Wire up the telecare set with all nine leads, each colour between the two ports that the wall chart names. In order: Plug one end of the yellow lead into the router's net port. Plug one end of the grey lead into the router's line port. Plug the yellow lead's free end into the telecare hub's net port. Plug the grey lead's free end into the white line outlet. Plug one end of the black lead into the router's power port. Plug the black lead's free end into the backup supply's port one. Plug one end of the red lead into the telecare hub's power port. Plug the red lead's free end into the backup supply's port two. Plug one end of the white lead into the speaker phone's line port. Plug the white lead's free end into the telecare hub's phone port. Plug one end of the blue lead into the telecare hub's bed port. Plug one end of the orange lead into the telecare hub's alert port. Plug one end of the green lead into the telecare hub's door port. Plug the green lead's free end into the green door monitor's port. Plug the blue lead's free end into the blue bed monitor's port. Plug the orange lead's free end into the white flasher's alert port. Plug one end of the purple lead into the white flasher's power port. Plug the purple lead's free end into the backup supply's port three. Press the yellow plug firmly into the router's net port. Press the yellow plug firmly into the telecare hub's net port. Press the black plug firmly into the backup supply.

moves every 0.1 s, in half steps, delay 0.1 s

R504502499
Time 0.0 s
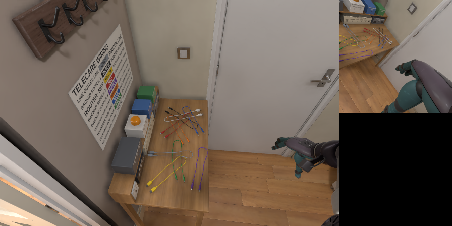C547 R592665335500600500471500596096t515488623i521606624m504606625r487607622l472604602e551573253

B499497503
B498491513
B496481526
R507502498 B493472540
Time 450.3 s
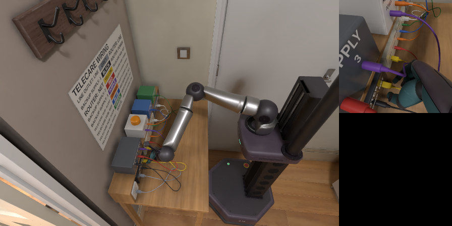C547 R450750386440579484516531594012t515528625i515566626m506544574r490540566l479539560e519666436

R529462487
R535454489
R537450494
R538448498e512472514
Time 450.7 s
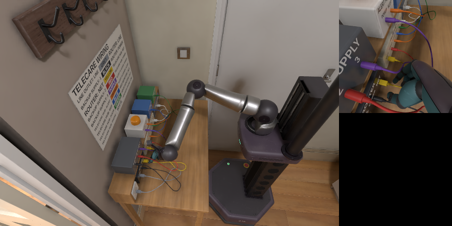C547 R455744384440578484516531594012t515528625i515566626m506544574r490540566l479539560e520662436

R538448498
R537448499
R534450499
R528458502
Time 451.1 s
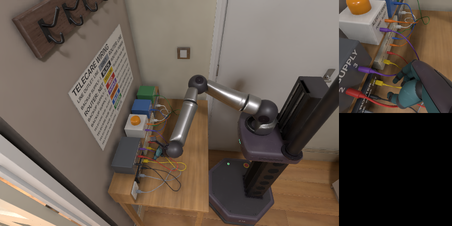C547 R461735384440578484516531594012t515528625i515566626m506544574r490540566l479539560e522656439

R521468501
R514480503
hold
hold
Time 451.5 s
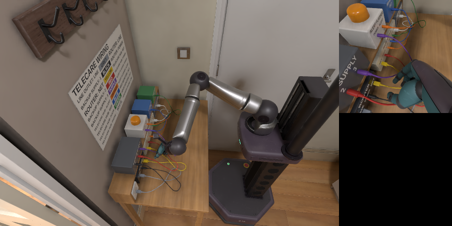C547 R464730384440578484516531594012t515528625i515566626m506544574r490540566l479539560e524652440

hold
R506496511506502500500
R509494525508502500500
R514492546517504500500
R517490563521506498500
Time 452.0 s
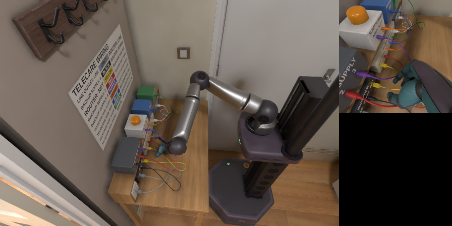C547 R465730385440579486517529594012t515528625i515566626m506544574r490540566l479539560e525651440

R518494576527508498500e510488513
R513502579527508498500
R504516576527508498500
R493528568524508498500
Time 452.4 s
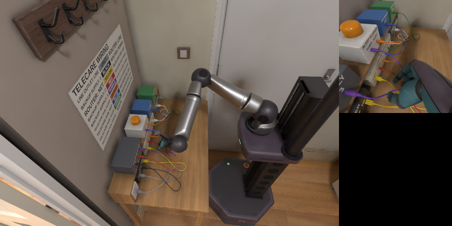C547 R467729397441581499520516597012t515528625i515566626m506544574r490540566l479539560e526649442

R488532547
R484530526
R489520512
hold
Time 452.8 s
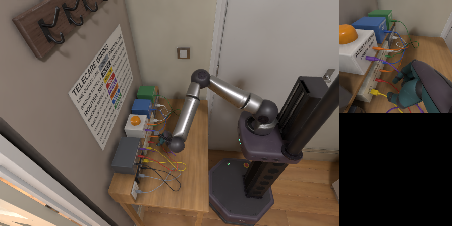C547 R466734406442581509524506597012t515528625i515566626m506544574r490540566l479539560e526651442

hold
hold
R497504500
R493510502
R486520500
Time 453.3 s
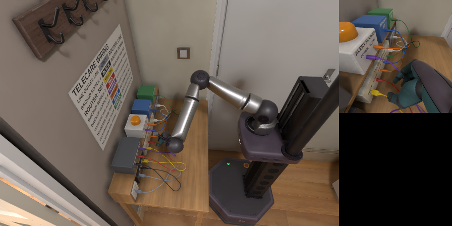C547 R464735407442581510524506597012t515528625i515566626m506544574r490540566l479539560e525652442

R482528502
R477534503
R475536503
R475536503
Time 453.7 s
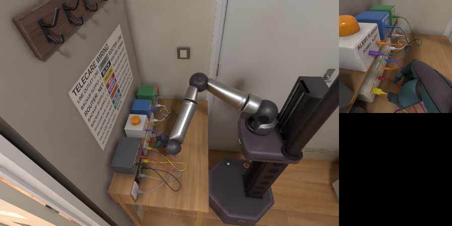C547 R461740407442581510524506597012t515528625i515566626m506544574r490540566l479539560e523655440

R475536503
R473534508
R475532509
R478526509
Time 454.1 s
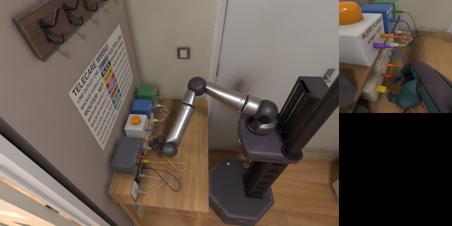C547 R457746407442581510524506597012t515528625i515566626m506544574r490540566l479539560e521660438

R485520507
hold
hold
hold
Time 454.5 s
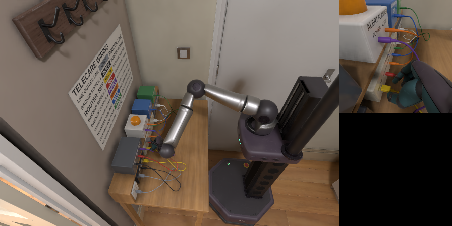C547 R453750409442581510524506597012t515528625i515566626m506544574r490540566l479539560e520663437

hold
R493510502
R486520503
R482526502
R483522503e493528493
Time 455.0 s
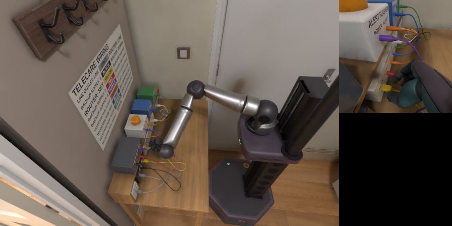C547 R452752409442581510524506597012t515528625i515566626m506544574r490540566l479539560e520664437

R490512502501500501500
hold
hold
Rt500506500i501494500
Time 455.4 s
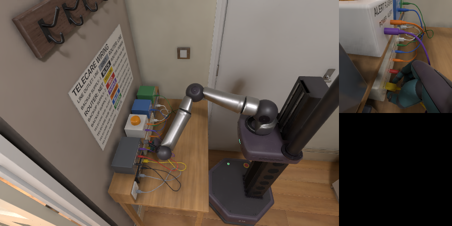C547 R450755409442580510524505597012t515528625i515566626m506544574r490540566l479539560e519667436

hold
Rt499506500i500493500
Rt500505500i500498500
Ri500499499
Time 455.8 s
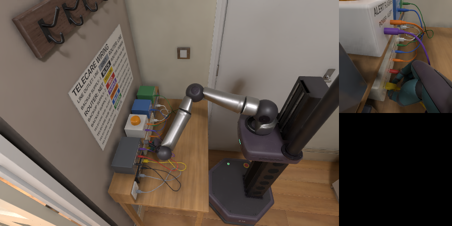C547 R450755409441580510524505597004t515533625i516561626m506544574r490540566l479539560e519667436

Rt501509497i502489497m500500499r500500499l500500499
Rt501516494i503481494m500500497r500500497l500500497
Rt502521492i504476491l501500497
Rm500500497r500500497
R501498501m500500497r500500497l501501498
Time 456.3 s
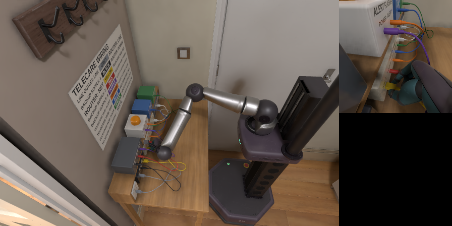C547 R450755409441580510524505597001t515535624i517559626m507544571r490540563l479539557e519667436

Rm500500497l501501498
Rm500500497r500500497l500500498
Rm500500497r500501497l500500498
hold
Rm500500497r500501497l500501498
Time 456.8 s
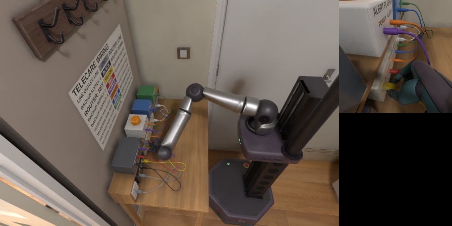C547 R450755409441580510524505597001t515535625i518559626m507544567r490540559l479540554e519667436

R497498500t503529487i504469485m500500497r500501498l500501498
R496498499t504534483i505465481
R491498497i505464481m500501498r500501499l500501499
R490498499t505534483i507464481r500501499
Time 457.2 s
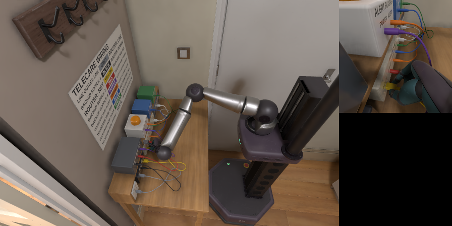C547 R449755409441580510524505597001t514536624i516559626m507544564r490542557l478541552e519667436

R490498499
R490498499
hold
hold
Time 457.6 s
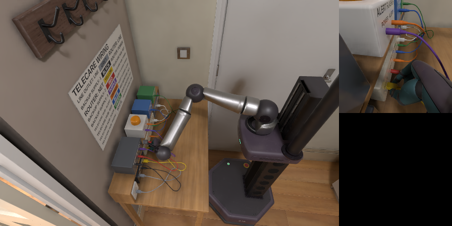C547 R449755409442581511524505597000t513537624i515560626m507545563r490542556l478542551e519668435

hold
R497500500
Rt505525489i506470487
R499500501t502509497i502489497
Rt500499500i500501500
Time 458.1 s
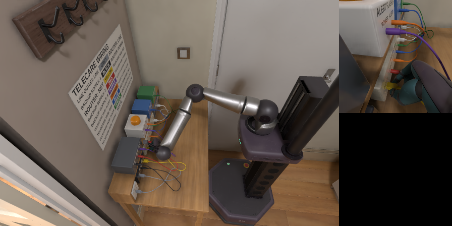C547 R449755409442581511524505597000t513537624i515561627m507545563r490542556l478542551e519668435

Rt500497500i500503500
Rt500495500i499504499
Rt501491500i499505498m500499505r500500503l501498502
Rt502493501m500499504r500499504l500499502
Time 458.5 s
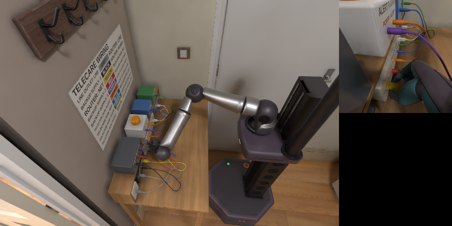C547 R448755409441580510524505597006t513533624i515565626m507545563r490542556l478542551e519668435

Ri500501500m500499508r500498507l500498505
R504496501i500499500m500500504l500500504
R508492500m500501504r500500504l500500502
R516484498i500498500m500500502r500500502l501500502
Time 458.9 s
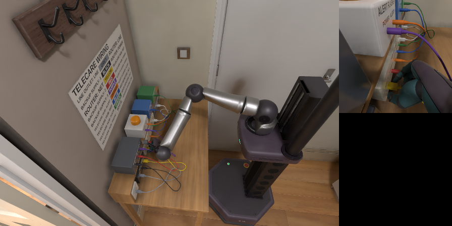C547 R448755409441580510524505597013t515527625i515567625m507544570r490540563l478540556e519668435

R527474498m499500502r500500502l500500502
R537464499m499500502
R542458499m500500502r500500501l500500501
R542452496m500500502l501499502
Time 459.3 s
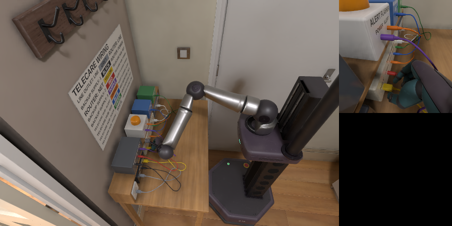C547 R453750408441580510524505597012t515527625i515566626m506544572r490540565l478540558e520664437

R541450495l501499501
R539450494
R540452496
R537452496
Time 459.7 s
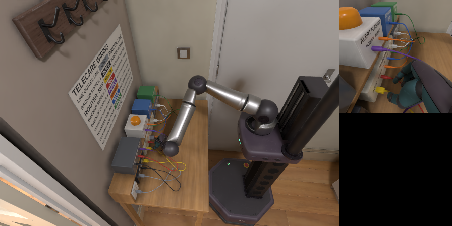C547 R459742407441580510524505597012t515527625i515566626m506544574r490540566l479539559e522658439

R532458498
R524468498
R514480500
hold
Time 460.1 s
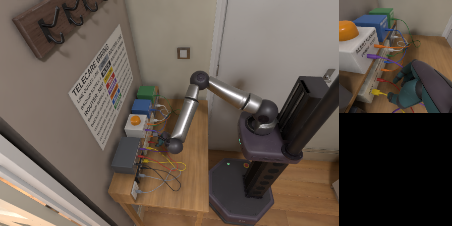C547 R464736407441580510524505597012t515527625i515566626m506544574r490540566l479539559e525652441

hold
hold
hold
R508490500e503500506
R517478500e507492510
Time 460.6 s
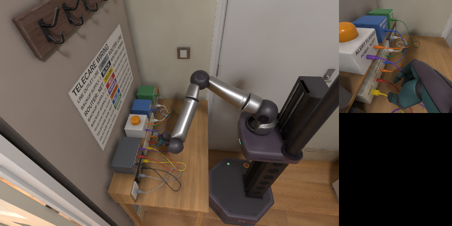C547 R464735407441580510524505597012t515527625i515566626m506544574r490540566l479539559e525651441

R530460498
R538446498499498499500
R545440496500494497500
R547438495501490493500
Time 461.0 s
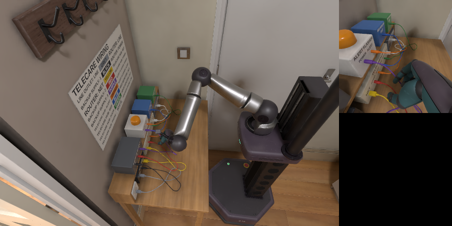C547 R469729406442581510523505597012t515527625i515566626m506544574r490540566l479539559e527648443

R545442491503484491500
R541446489503480489500
R537452488504478487500
R532456490504478487500e527468515
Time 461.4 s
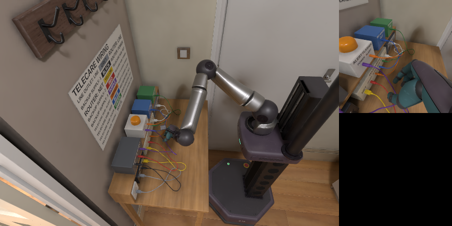C547 R476719404445583505514503599012t515527625i515566626m506544574r490540566l479539559e532640446

R527464490504482490500
R521472493504486493500
R514484497
hold
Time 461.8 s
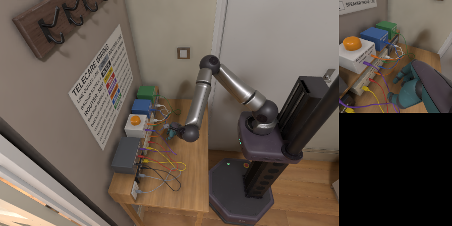C547 R481714403449586502504500600012t515527625i515566626m506544574r490540566l479539559e536635447

R504496501500498500500
R501498501
hold
hold
R511496494499496499500t500496500i500504500
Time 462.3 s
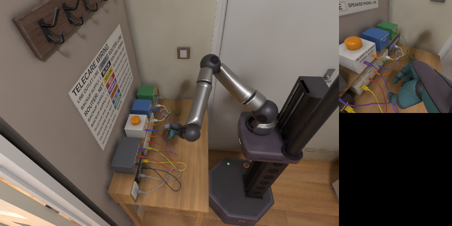C547 R481713402450586501503500600012t515527625i515566626m506544574r490540566l479539559e537634448

R520492485500490497500t500495500i500505500
R535486472500482494500t500492500i500508500
R547482462500476494500t501496500i500504500
R554480455500472494500t501491500i500509500
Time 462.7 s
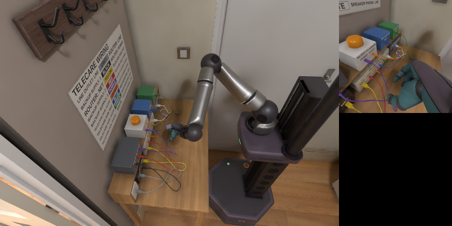C547 R483712400451587499498500600020t514522625i515571626m506544574r490540566l479539559e538632448

R560480452501470493500t500496500i500504500e513484501
R558480451500470492500t500489500i500511500
R557482452500470492500t500496500i500503500
R549484461501474493500t500488500i500511500
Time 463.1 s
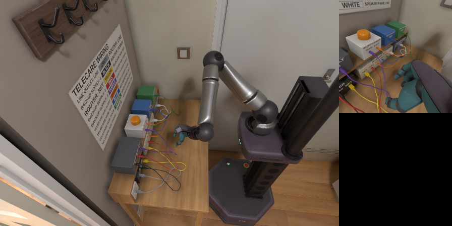C547 R493709392455589492481500598032t515515625i515579626m506544574r490540566l479539559e540629447

R539486471501480496500
R524492484
hold
R504498499
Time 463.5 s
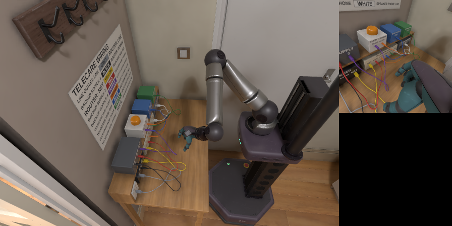C547 R500707386459590487469500595048t515504625i515590626m506544574r490540566l479539559e542627447

hold
hold
R487498493500504500500t500503500i500497500
R469498484499510501500t500509500i500491500
R439500469499520504500t500507500i500493500m500500499
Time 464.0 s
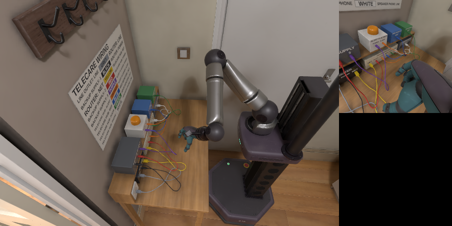C547 R499707386460590487469500595048t515503625i515590626m506544574r490540566l479539559e541627446

R416500458499528504500t500502500i500498500m500500501
R399502450500534506500t500508500i500496500e446516406
R393500447500534506500t500509500i500490500m500500501e449520398
R390500444500534508500t500509500i500489500e451526395
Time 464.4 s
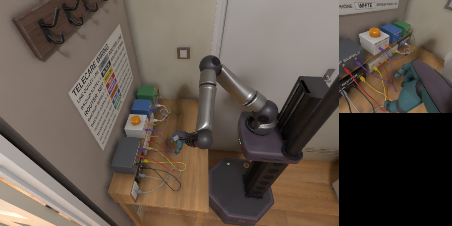C547 R487707380457590492483501599038t515510625i515583626m506544575r490540566l479539559e534630436

R390500444499536507500t500509500i500492500e458528388
R389500445500536508500t500509500i500493500e461536385
R390504447500534508500t500505500i500493500
R399526461500526508500t500505499
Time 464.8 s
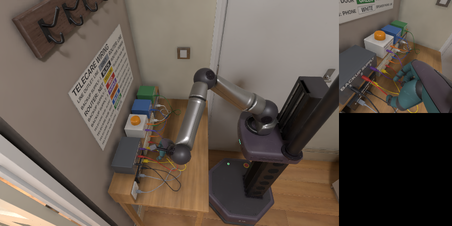C547 R467708370453588502504500600020t515523625i515571626m506544575r490540566l479539559e526634417

R412550476500518506500t500505499i500494499m500500499
R435560493t500510498i501490498m500500497r500500498l500500498
R456554502t500501500i500500499m500500499r500500501l500500501
R477534506m500500501r500500501l500500501
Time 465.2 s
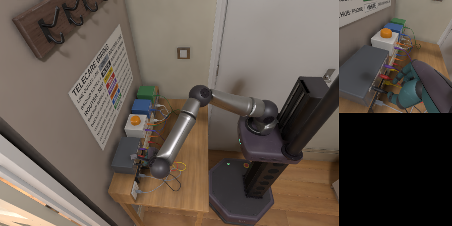C547 R451714365451587508517500599008t515530624i516563625m506544573r490540565l479539559e520645403

Ri499505501
hold
hold
hold
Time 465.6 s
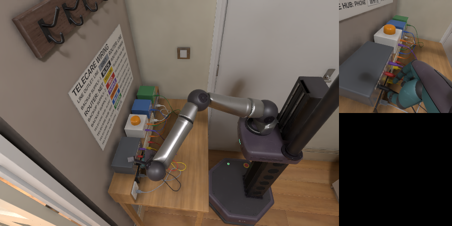C547 R448718365451587508517500599011t515528624i515566625m506544574r490540566l479539560e519649402

R490512502
R479524502499502501500
R475530500
R482524502
R490514502500500500500
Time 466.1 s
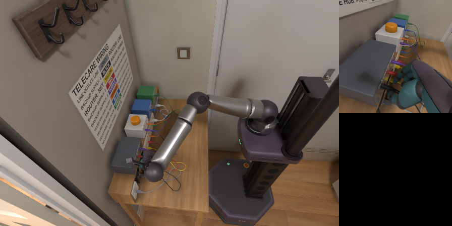C547 R445722365450586508517501598011t515528624i515566626m506544574r490540566l479539560e518652400

hold
hold
Rt500505500i501495500
hold
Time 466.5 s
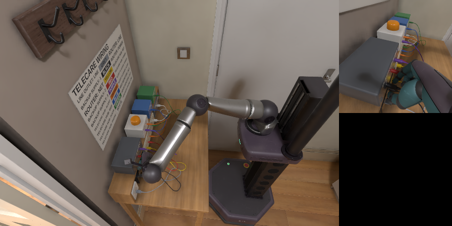C547 R444724365451587508517500598011t515528624i515566626m506544574r490540566l479539560e518654399

Ri501494500
Rt500504500i500495500
Rt500504500
Ri500500499
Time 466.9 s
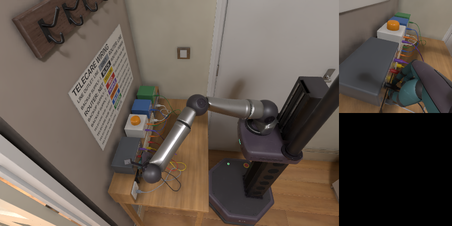C547 R444724366451587508517500598003t515534624i516560626m506544574r490540566l479539560e518654399

Rt500504500
Rt500506498i501490497m500500499r500500499l500500499
Rt501512496i503482495m500500497r500500497l500500497
Rt502517493i504477492l501500497
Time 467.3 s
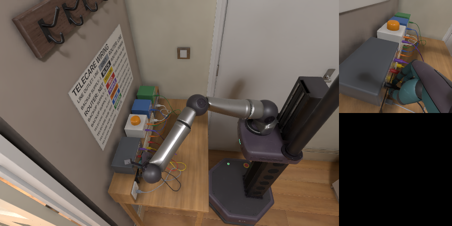C547 R444724365451587508517500598000t515537624i516560625m506544574r490540566l479539560e518654399

Rt502518493m500500497r500500497
Rt501518493m500500497r500500497l501501497
Ri496478490m500500497
Rt502517493i494478490m500500497r500500497l500500498
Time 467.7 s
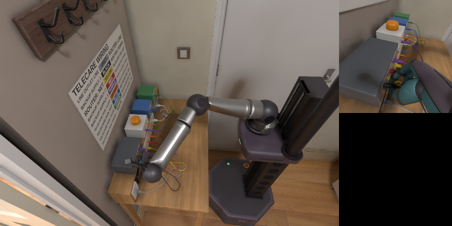C547 R444724366451587509518500598000t516538624i526557626m506544570r491540562l479539556e518654400

Ri498478490m500500497r500500497l500500498
Rt505519493i504480492m500500497l500500498
Rm500500497r499501497l500501498
hold
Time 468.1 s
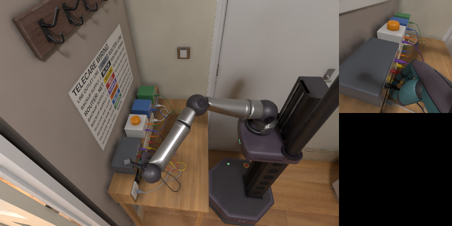C547 R443724366450586508518500598000t515536624i516557626m506544567r491540559l479540553e518654399

R499496501t504527488i502470485m500501498l500501499
R493496502t505531484i502466480m500501498r500501499l500501499
R490496502t505532484i503465480
R489496503t507532484i506466481r500502499
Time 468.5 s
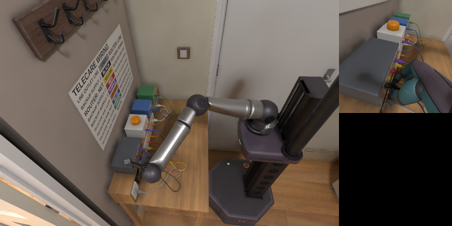C547 R443724366451587508518500598000t515537624i517558626m506545564r490541557l478541552e518654399

R487496504t508532484
hold
hold
hold
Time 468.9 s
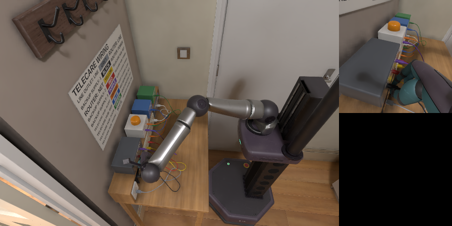C547 R443723366451587508518500598000t513538623i516558626m506545563r490543556l478542551e518654399

R496498504
R499498504t508525489i505473488
Rt503509497i502490497
Rt500499500i500501500
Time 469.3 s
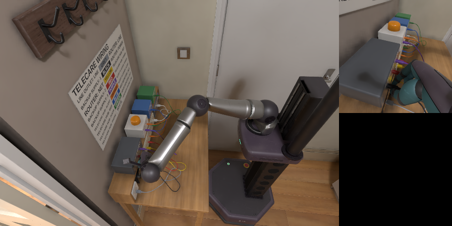C547 R443723366451587508517500598000t513538623i516558626m506545563r490543556l478542551e518654399

Rt500497500i499503500
Rt500495500i499504499
Rt502491500i499507499m500498503r500499502l500499501
Rt503492500i500505499m500497505r500498506l500498505
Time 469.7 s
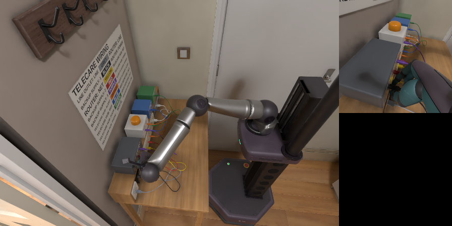C547 R442723366451587508517501598005t512533624i515562626m506545563r490543556l478542551e518654399

Rt502496501i500503500m500500506r500499504l500499504
R504496501m500500504r500499503l500499503
R513484501r500500502l500500502
R525466500t501498500i500501500m500500502
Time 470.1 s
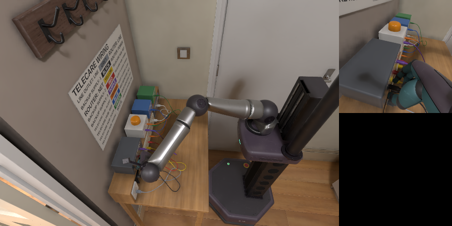C547 R442723366451587508517500598012t514528624i515567625m506543569r490541561l478540556e518654399

R541440495m500500502r500500502l501500502
R556422493t501494500i500505500m500500502r500500502
R574420501500494500500t500494500i500506500m500500502r500500502l501500502
R589434517500486497500t500495500m500500502r500500502
